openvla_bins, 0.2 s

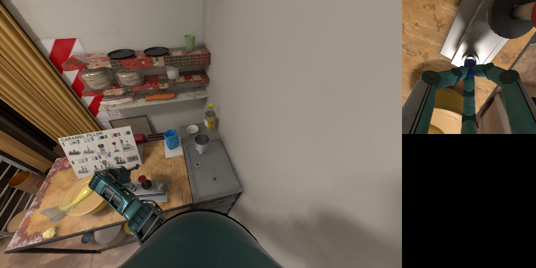R -412 292 765, 0 67 75, 8 74 -66, 6, tips 0 -10 152, 13 8 152, -7 4 151. Base. Head 0 48. Camera 1733, 0 -67 -74

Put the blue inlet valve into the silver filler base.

127 129 131 128 128 128 0 128 128 128 128 129 128 128 128 128 128 128 128 128 128
